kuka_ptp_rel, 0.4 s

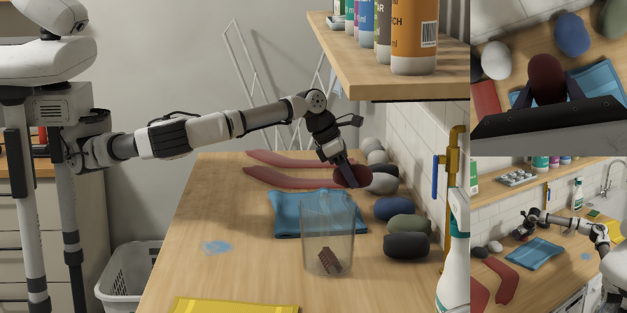R joints 47 104 -88 79 -93 72 -143, 927 -75 83, 47 -2 -88, -5 -100 0, 55. Torso joints 568. Camera 747 -1779 628, -6 96 -27, 100 6 -4

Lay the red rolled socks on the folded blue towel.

PTP_REL {A1 11.37, A2 0.13, A3 0.94, A4 17.48, A5 -1.40, A6 -1.57, A7 6.95}
GRIP(52.7)
